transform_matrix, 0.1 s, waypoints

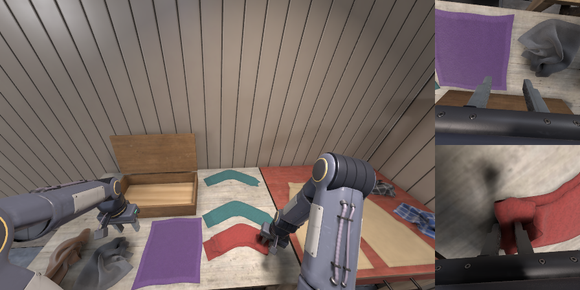R 355 -266 19, 7 12 -99, 51 85 14, 22. L 367 309 221, 0 0 -100, 1 100 0, 50. Base. Camera 61 -7 796, 83 -6 -56, -8 -100 0
right matrix: -0.857 0.511 0.068 0.355 0.515 0.848 0.123 -0.266 0.006 0.140 -0.990 0.019; gripper: 0.022
left matrix: -1.000 0.007 0.001 0.367 0.007 1.000 0.002 0.309 -0.001 0.002 -1.000 0.221; gripper: 0.050
base: 0.000 0.000 0.000

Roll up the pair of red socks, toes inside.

right matrix: -0.858 0.510 0.067 0.357 0.514 0.849 0.124 -0.262 0.006 0.141 -0.990 0.019; gripper: 0.013
left matrix: -1.000 0.007 0.001 0.367 0.007 1.000 0.001 0.310 -0.001 0.001 -1.000 0.221
